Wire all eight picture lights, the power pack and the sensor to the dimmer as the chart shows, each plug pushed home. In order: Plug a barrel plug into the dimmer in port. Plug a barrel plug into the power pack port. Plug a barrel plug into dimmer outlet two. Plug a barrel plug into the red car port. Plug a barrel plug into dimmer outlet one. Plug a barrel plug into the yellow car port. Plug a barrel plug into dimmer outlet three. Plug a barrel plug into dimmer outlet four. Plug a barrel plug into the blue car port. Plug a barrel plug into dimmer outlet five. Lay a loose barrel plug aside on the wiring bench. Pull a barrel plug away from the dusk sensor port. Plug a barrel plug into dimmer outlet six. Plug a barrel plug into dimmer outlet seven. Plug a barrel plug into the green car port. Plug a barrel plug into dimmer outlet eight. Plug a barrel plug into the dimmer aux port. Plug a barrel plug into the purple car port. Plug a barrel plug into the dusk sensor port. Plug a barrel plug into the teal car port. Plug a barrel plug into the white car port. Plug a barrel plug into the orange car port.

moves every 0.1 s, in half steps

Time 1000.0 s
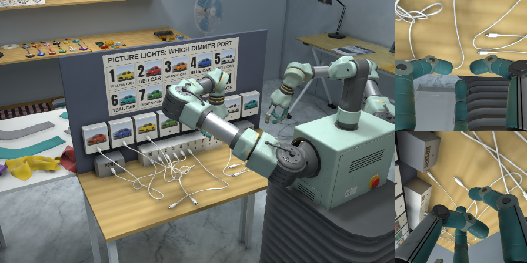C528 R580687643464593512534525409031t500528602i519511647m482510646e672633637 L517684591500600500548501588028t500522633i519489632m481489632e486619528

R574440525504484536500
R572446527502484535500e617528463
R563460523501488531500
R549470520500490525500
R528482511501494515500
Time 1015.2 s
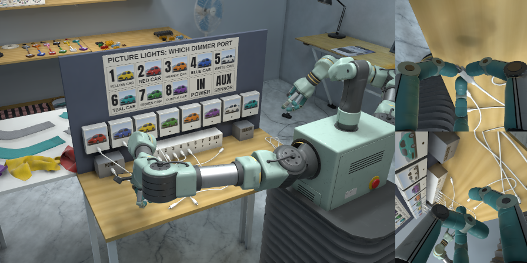C528 R596675649439579508536537414031t500528602i519511647m482510646e699640628 L455717528500600499427501569014t500516632i512493632m487493632e477647463

L499510498m501502498
hold
hold
L502496499
L502492499
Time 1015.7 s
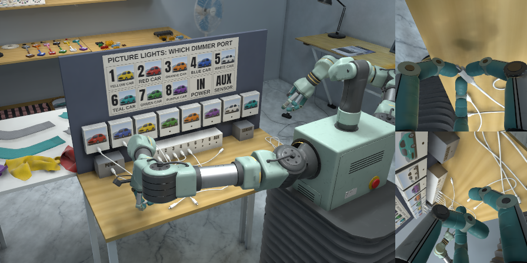C528 R596675649439579508536537414031t500528602i519511647m482510646e699640628 L454718528499600499427500569013t500516632i512493632m488493632e477647463

L504476499
L507456497
L513434497500498500500
L518420494500496500500
L524412493500494500500
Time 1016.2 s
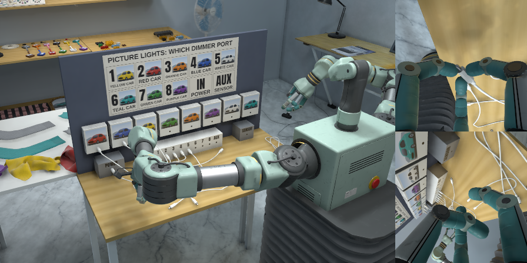C528 R596675649439579508536537414031t500528602i519511647m482510646e699640628 L456709528499600499427500568013t500516632i512493632m488493632e478646461

L527412490500492500500
L531414489500490500500t500496498i498503498
L536416488500490500500
L542418487500488500500m501503499
L546420486500486500500
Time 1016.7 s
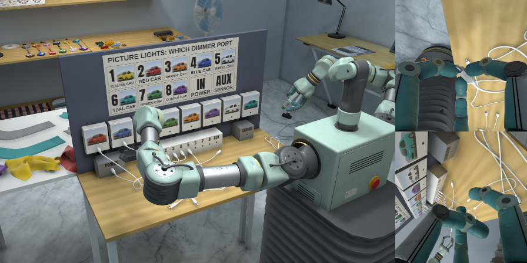C528 R596675649439579508536537414031t500528602i519511647m482510646e699640628 L463690526499600500422499562013t500516632i512493632m488493632e479644458

L553422484499482498500i498504498
L558428481499480498500
L563434476498476500500
L566440472500474500500
L571444469500472500500
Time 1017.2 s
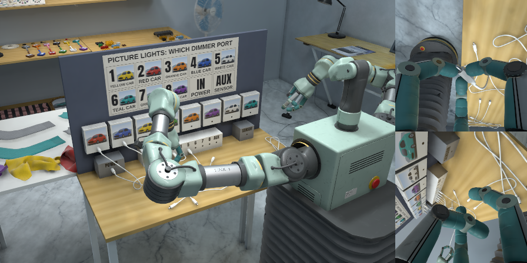C528 R596675649439579508536537414031t500528602i519511647m482510646e699640628 L476674521499600500413499549013t500516632i512494632m488494632e480641456

L571450469500472500500
L564460474498474500500
L552470479499480498500
L534482487499488498500
L516490491
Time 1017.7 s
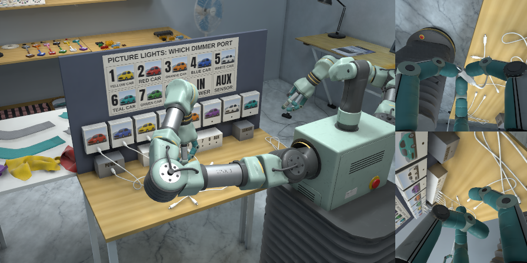C528 R596675649439579508536537414031t500528602i519511647m482510646e699640628 L489666516499600499405499532013t500516632i512494631m488494632e481640455

hold
hold
hold
hold
hold
